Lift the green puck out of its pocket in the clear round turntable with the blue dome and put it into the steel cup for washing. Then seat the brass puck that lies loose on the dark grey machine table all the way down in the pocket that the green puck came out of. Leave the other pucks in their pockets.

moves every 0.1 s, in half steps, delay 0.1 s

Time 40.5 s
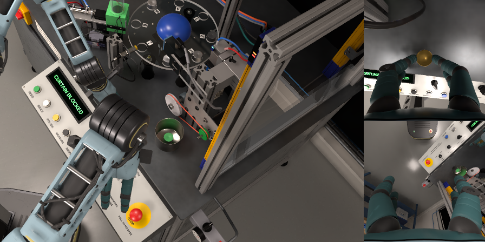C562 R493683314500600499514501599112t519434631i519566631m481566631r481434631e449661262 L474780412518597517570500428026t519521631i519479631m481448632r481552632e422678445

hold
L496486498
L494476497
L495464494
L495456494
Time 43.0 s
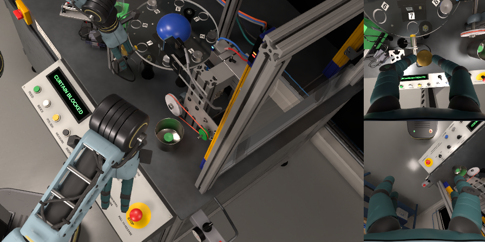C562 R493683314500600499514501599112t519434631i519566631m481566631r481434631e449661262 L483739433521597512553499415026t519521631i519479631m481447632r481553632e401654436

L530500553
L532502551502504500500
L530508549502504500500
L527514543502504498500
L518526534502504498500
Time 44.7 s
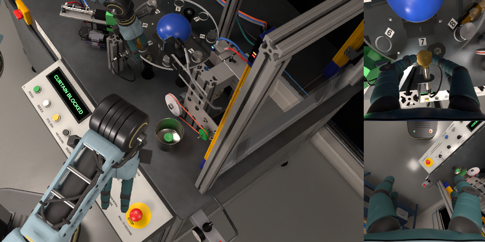C562 R493683314500600499514501599112t519434631i519566631m481566631r481434631e449661261 L494752449522597511548499413026t519521631i519479631m481447632r481553632e410666443

L500504500
L500504498
L498504498
L498504498
L496504498
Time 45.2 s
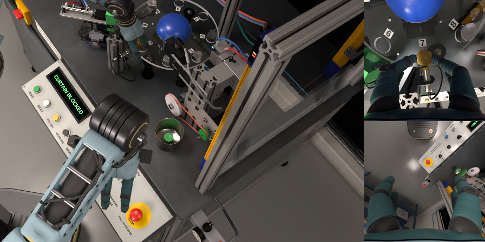C562 R493683314500600499514501599112t519434631i519566631m481566631r481434631e449661261 L494753449522597511548499413026t519521631i519479631m481447632r481553632e411667443

L496504498
L498504498
L498502496
L498502496
L496502496
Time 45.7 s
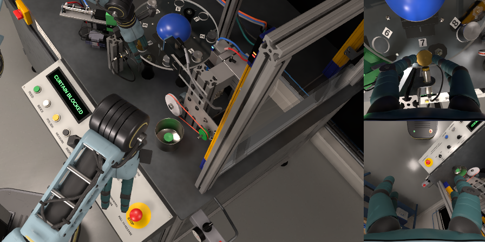C562 R493683314500600499514501599112t519434631i519566631m481566631r481434631e449661261 L494754449522597511548499413026t519521631i519479631m481447632r481553632e412668443

L496504498
hold
L498502498
L498502498
L498504498
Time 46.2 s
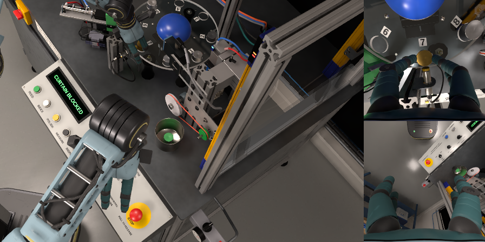C562 R493683314500600499514501599112t519434631i519566631m481566631r481434631e449661261 L494756449522597511548499413026t519521631i519479631m481447632r481553632e412668443

hold
L496502498
L496504498
L496506498
L498498498
hold
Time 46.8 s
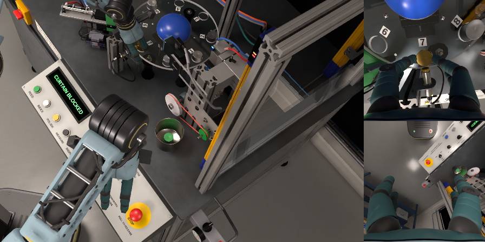C562 R492683314500600499514501599112t519434631i519566631m481566631r481434631e449661262 L494756449523597512548499412026t519521631i519479631m481447632r481553632e412668443

hold
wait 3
Lt500514500i500489500m500493499r500501499
L496498498t500518499
Lt500518499i500488500m500493499
L498498498t500509500i500490500
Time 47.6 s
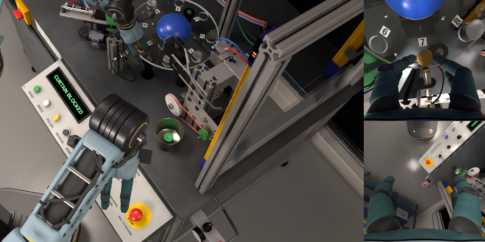C562 R493683314500600499514501599112t519434631i519566631m481566631r481434631e449661262 L494756449522597511548499413046t519534631i519472631m481441632r481554631e412668443

Lt500498501i500496500
Lt500494501i500499500
Li500501500
Lt500497500
hold
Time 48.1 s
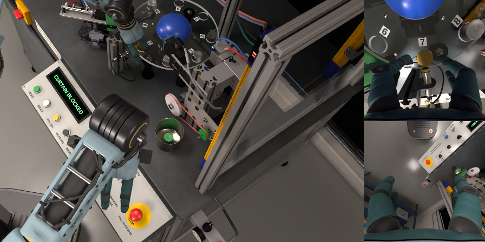C562 R493683314500600499514501599112t519434631i519566631m481566631r481434631e449661262 L494756449522597511548499413052t519534631i519466631m481439631r481554631e412668443

hold
L498490498
L498482498
L498470498
L498460498
L498450498
